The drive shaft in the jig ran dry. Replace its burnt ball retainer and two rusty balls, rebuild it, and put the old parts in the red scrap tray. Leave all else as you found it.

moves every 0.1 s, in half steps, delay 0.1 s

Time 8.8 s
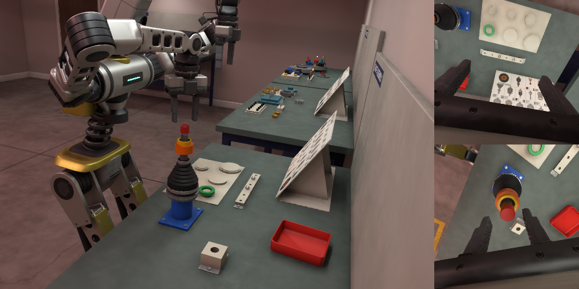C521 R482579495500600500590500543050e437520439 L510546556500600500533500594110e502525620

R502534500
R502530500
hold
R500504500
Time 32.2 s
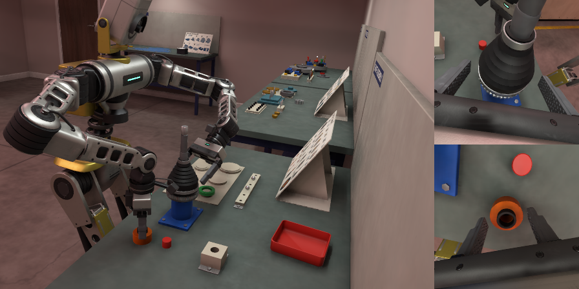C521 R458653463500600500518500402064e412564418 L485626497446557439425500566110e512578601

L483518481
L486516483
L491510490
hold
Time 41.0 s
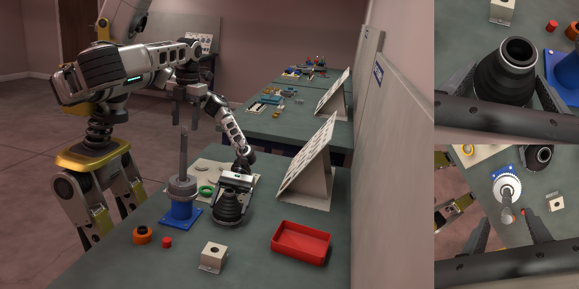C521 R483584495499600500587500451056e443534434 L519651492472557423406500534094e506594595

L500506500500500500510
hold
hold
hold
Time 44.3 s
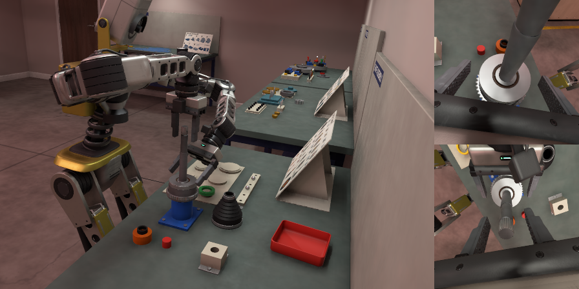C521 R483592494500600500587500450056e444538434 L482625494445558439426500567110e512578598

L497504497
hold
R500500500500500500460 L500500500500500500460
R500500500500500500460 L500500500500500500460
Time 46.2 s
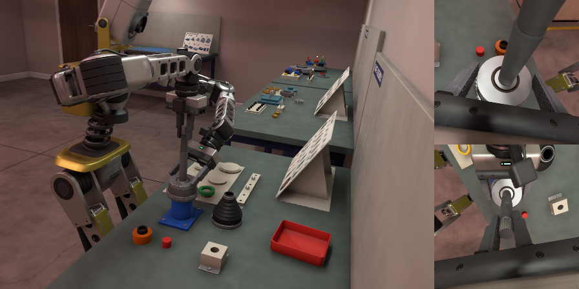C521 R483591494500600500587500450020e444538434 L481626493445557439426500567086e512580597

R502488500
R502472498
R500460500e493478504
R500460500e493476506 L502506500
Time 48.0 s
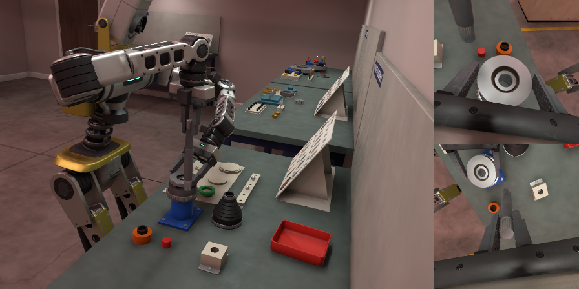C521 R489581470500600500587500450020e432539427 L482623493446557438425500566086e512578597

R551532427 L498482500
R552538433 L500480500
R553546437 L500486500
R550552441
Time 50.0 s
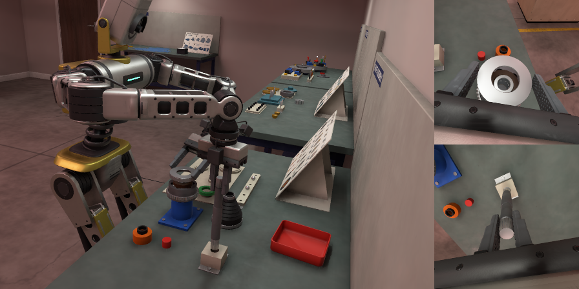C521 R509607442500600500587500450020e439551427 L482619493446557439425500566086e513576598

hold
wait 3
R500494498
hold
hold
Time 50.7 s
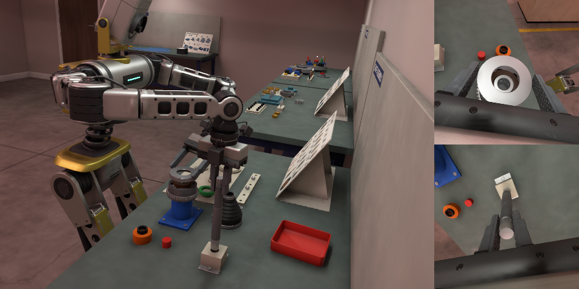C521 R509607442499600500587500450020e439551427 L482619493446557439425500566086e513576598

hold
R500498502
hold
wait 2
R500502500
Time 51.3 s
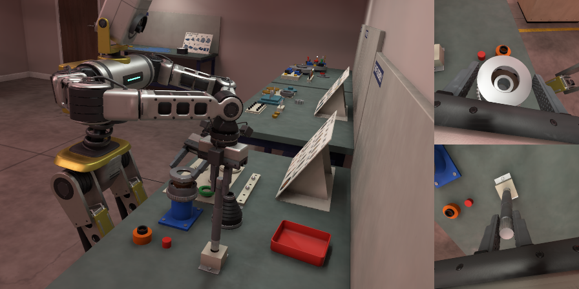C521 R509607442499600500587500450020e439551427 L482619493446557439425500566086e513576598

R500510500
R498512500
R498510502
R498504502
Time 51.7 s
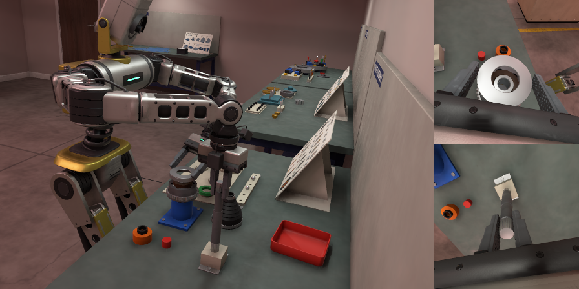C521 R509610442500600500587500450020e439552427 L482619493446557439425500566086e513576598

hold
R500496500
hold
R500498500 L501498504
R500512500 L507492523
R498524500 L517486547500498500500
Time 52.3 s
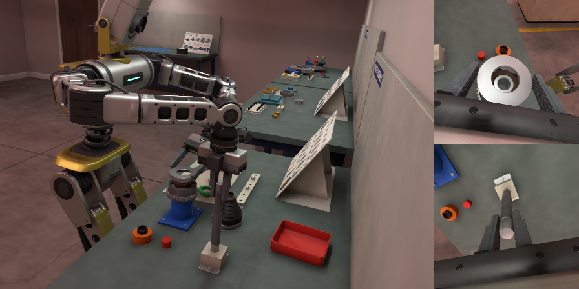C521 R509611442500600500587500450020e439553427 L482619493446557439425500566086e513576598

R498522500e500504500 L529488571
R500512500 L534496585500498500500
R500504502 L535508590500496500500
R498502502500500500514 L535516590500496502500e476498582
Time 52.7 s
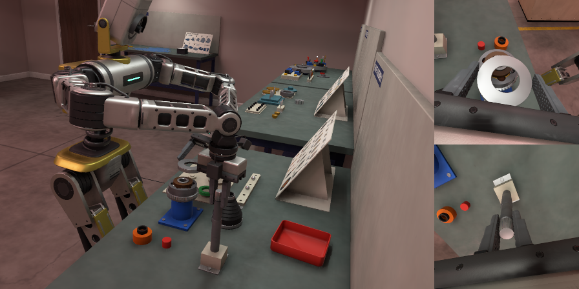C521 R509616442500600500587500450020e439554427 L488617507447558438424500565086e511574612

R498500500500500500512 L537524588500498502500
L538530586500498500500
L536538584500496500500
L536542584500496500500
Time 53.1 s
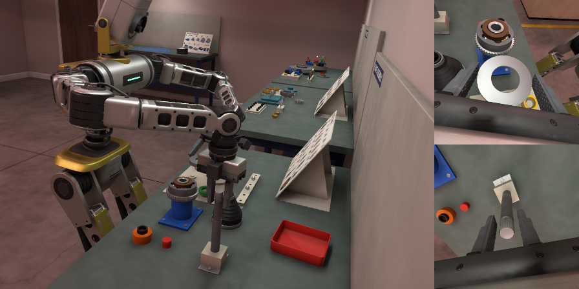C521 R509616442500600500587500450034e439554427 L496622526448557436422500563086e505575629

L535546582500496500500
L535550580500496500500
L532554579500496500500
L530560575500496500500
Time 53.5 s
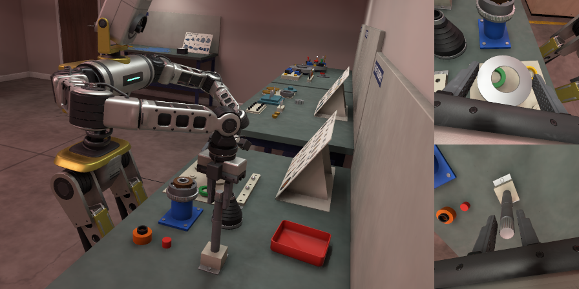C521 R509616442500600500587500450032e439554427 L504632544451557434420500560086e498577640

L524562562502496500500e488508511
L521562547502496500500
L514558526
L504550509500498500500
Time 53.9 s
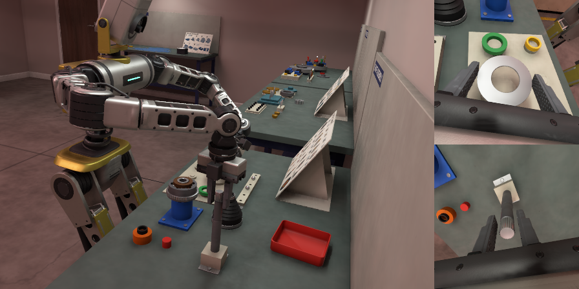C521 R509616442500600500587500450032e439554427 L509646558453557433418500558086e494580643

L500532500
L500518500500498500514
L500508500500500500511
hold
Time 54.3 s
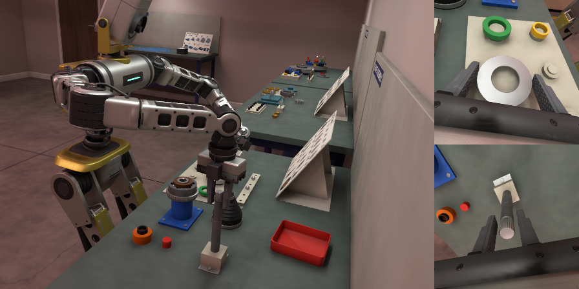C521 R509616442500600500587500450032e439554427 L510653559453557432418500557094e494584641

hold
hold
hold
R500476500 L509488514
R502452502500500500540 L519476529
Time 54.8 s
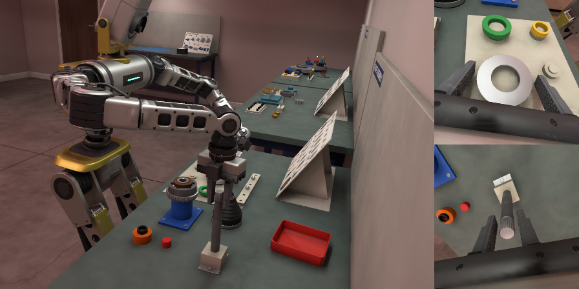C521 R509616442499600500587501450032e439554427 L510654559453557433418500557097e494584641

R501440504502500498540 L524472532
R497442507505500497532 L521478528
R485454524513500493500 L512486516
R470472550520500489500
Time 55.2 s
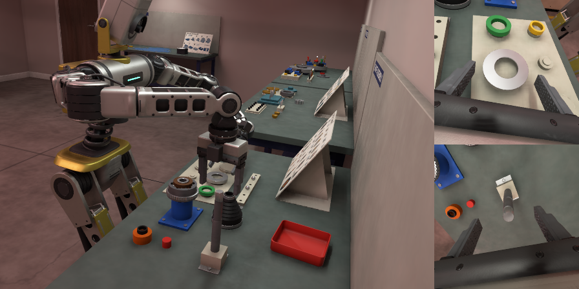C521 R509603444502600503587500450085e438550427 L515648565453557433418500557097e493581644

R454490570522500489500
R446506580520500489500 L500500500
R445518584518500490500e457510483
R445526584517500492500
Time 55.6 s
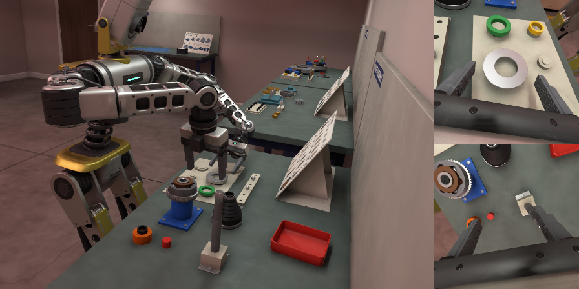C521 R499602459511598518587499450085e428552422 L515648566453557433418500557097e493581644

R447532584517500492500
R451536583519500492500
R453540583519500492500
R455542580518500490500
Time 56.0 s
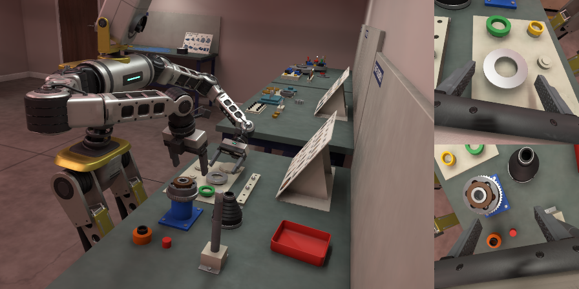C521 R488609478517594530587500450085e420555420 L515648566453557433418500557097e493581644

R467546571520500489500
R481548560520500489500
R493542541513500493500
R503532524505500497500e513512503
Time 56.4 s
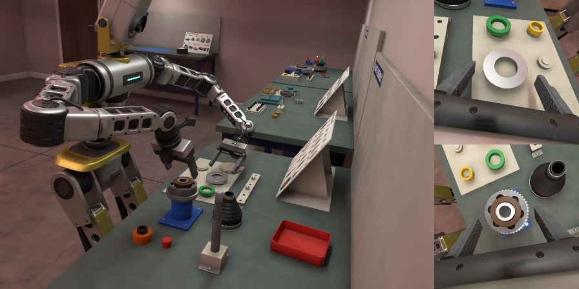C521 R482619492524588542587500450085e418561419 L515648566453557433418500557097e493581644

R505518511e511504502
Re504500501
hold
hold
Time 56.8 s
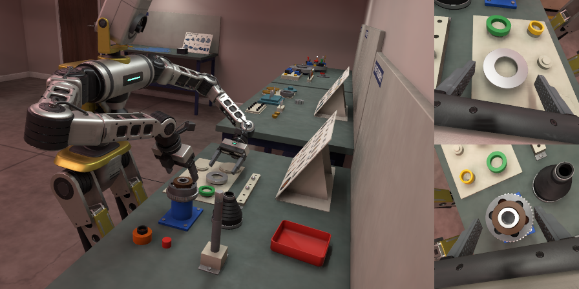C521 R483622494525587543587500450085e419563419 L515648566453557433418500557097e493581644

hold
hold
R502500498
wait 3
R501512504
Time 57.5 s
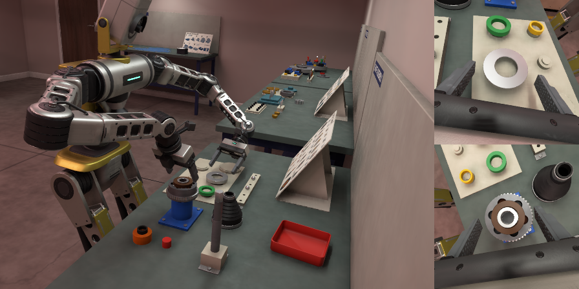C521 R483622494525587543587500450085e419563419 L515648566453557433418500557097e493581644

R502524510
R505528511
R506522509
R503512505
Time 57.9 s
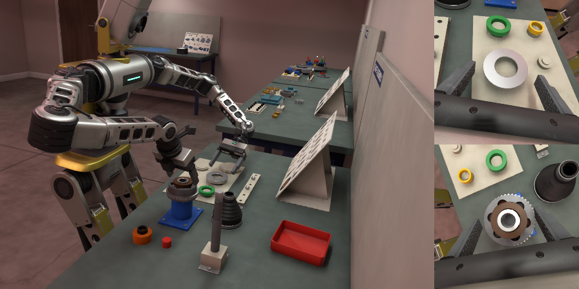C521 R483626496525587543587500450085e422565420 L515648566453557433418500557097e493581644

hold
hold
R500500500502500500460
R500500500502500500460
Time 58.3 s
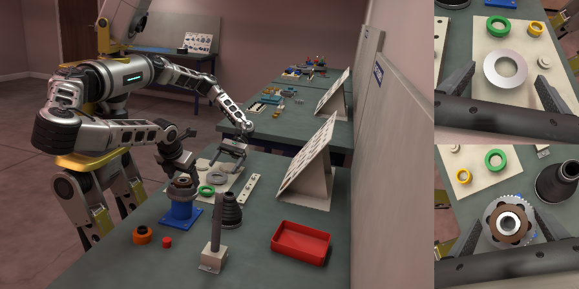C521 R484628496525587543587500450085e423565420 L515648566453557433418500557097e493581644

R500500500500500500460
R500500500498500500460
R500500500500500500490
R500500500500500500490
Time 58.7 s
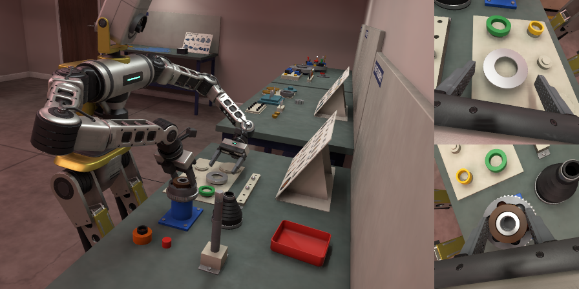C521 R484628496525587543587500450058e422565420 L515648566453557433418500557097e493581644

R500500500500500500490
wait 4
R500486500
R500472500
R500466500
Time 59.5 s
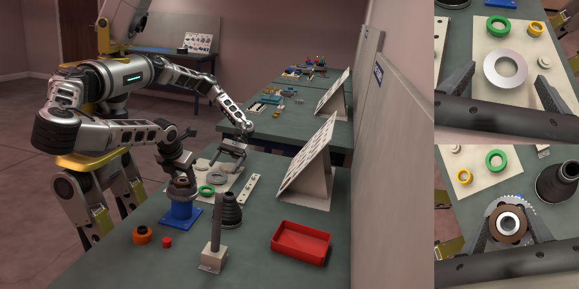C521 R484627496525587543587500450058e422565420 L515648566453557433418500557097e493581644

R500472500
R500484500
hold
hold
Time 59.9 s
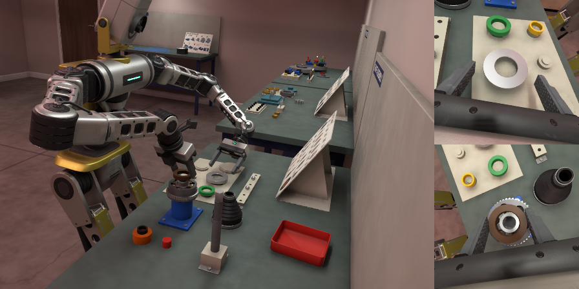C521 R484621496525587543587500450058e422563420 L515648566453557433418500557097e493581644

hold
R527492492502508500500
R555486481502518500500e522490507
R578484474503526497500e529490510
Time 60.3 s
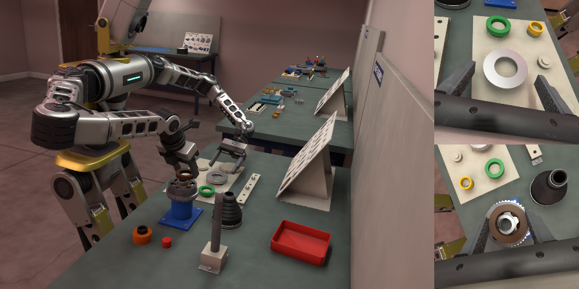C521 R488620495527586543585500447058e422563420 L515648566453557433418500557097e493581644

R594488470503532495500e536494512
R601494467503534495500
R603500466503534495500
R602508469503534495500
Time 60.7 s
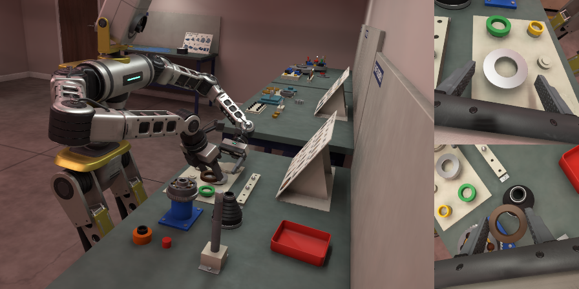C521 R508618488538585537570500429058e430562423 L515648566453557433418500557097e493581644

R602514469503534495500
R601522467503536495500
R599528465501536496500e553510533
R595532468501534494500
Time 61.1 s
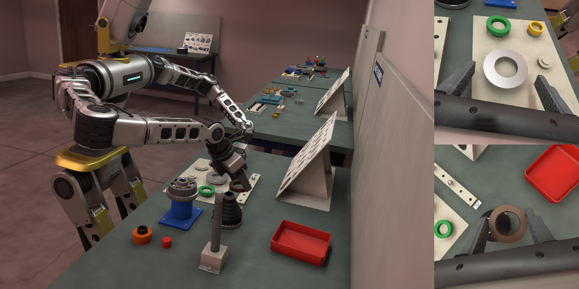C521 R530622481549583528549501413058e440564428 L515648566453557433418500557097e493581644

R593534468501536494500
R585540470501536494500
R580542472501536494500
R574544473501536494500
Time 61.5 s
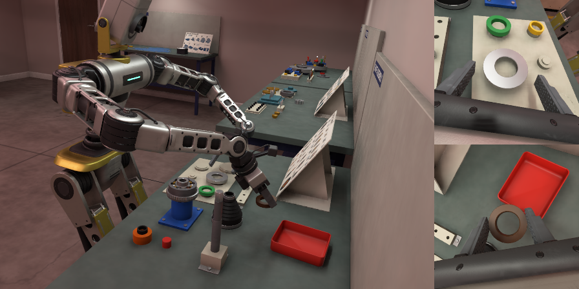C521 R549630474557581515525500403058e452569437 L515648566453557433418500557097e493581644

R568546476501536494500
R561546480501536494500
R551546482499534494500
R539544483499534494500
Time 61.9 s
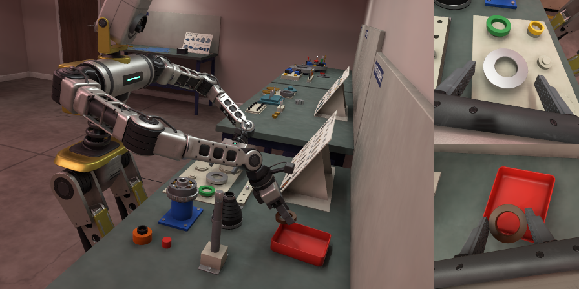C521 R564639469562578499498501400058e461575449 L515648566453557433418500557097e493581644

R529542485499534494500
R518538490499530496500
R507534494499524496500
R502538498
